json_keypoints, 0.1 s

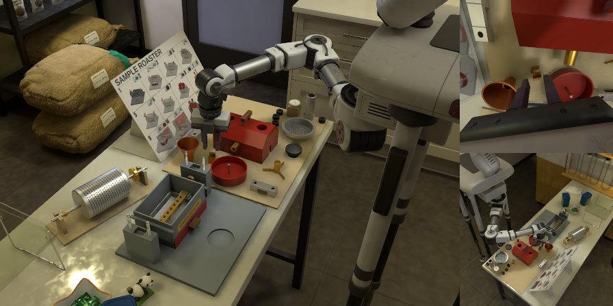R 672 53 73, 0 0 -100, -92 -38 0, 28. Base. Camera -4 982 947, 43 -66 -62, -84 -55 0
{"arm": {"points": [671.2, 53.6, 193.2, 694.1, 62.6, 73.3, 649.3, 44.2, 73.2]}, "base": [0.0, 0.0, 0.000]}

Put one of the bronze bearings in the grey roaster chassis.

{"arm": {"points": [670.6, 54.6, 188.2, 693.5, 63.5, 68.3, 648.7, 45.0, 68.2]}, "base": [-0.2, -0.2, 0.000]}
